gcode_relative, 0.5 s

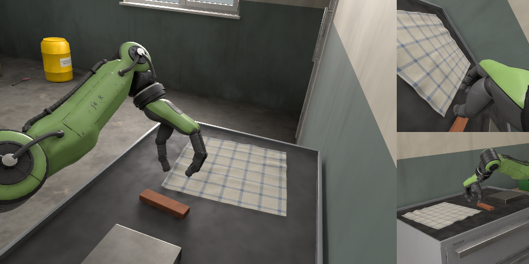R 431 -551 53, -28 -12 -95, 22 -97 5, 34, tips 15 23 124, 21 71 125, 4 71 125, -12 72 122. Camera -32 -738 391, 85 28 -46, 35 -93 8

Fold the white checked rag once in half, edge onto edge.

G91 G1 X-0.3 Y0.6 Z-4.4 A0.0 B0.0 C0.0 S34.0
